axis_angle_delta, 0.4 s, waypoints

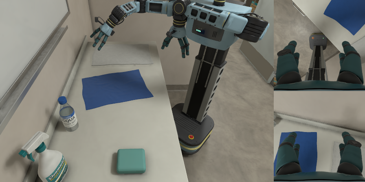R 601 -477 1140, 62 -35 -71, -49 -87 0, 112, tips 19 -66 131, 19 66 131, -19 66 131, -19 -66 131. L 410 -29 1180, 0 0 -100, 0 -100 0, 112, tips 19 66 131, 19 -66 131, -19 -66 131, -19 66 131. Camera 1187 422 1657, -55 -51 -66, -69 73 1

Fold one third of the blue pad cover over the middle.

right position: 0.6 0.0 -0.1; gripper: 9.5; thumb: 0.0 1.2 0.0; index: 0.0 -1.2 0.0; middle: 0.0 -1.2 0.0; ring: 0.0 1.2 0.0
left position: 0.1 -1.3 -0.3; rotation: -0.39 -0.74 -0.54 3.7; gripper: 9.5; thumb: 0.0 -1.2 0.0; index: 0.0 1.2 0.0; middle: 0.0 1.2 0.0; ring: 0.0 -1.2 0.0
